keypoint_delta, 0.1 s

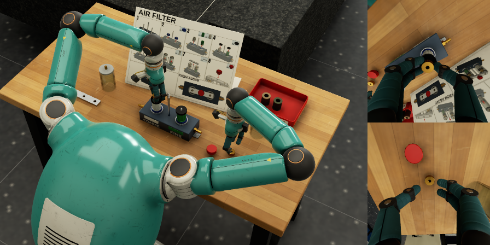R 169 1440 1099, 0 100 0, 50 0 87, 33, tips 0 -25 145, 12 25 147, -12 24 147. L -98 1371 1269, 0 100 0, -42 0 91, 17, tips 0 17 146, 12 -17 147, -12 -17 147. Base. Camera 2337, 0 77 64, 100 0 0

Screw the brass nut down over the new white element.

R500500500502500504498500496t500500500i500500500m500500499 L501500500517499486484499513t500477488i500518493m500518492 B500500500
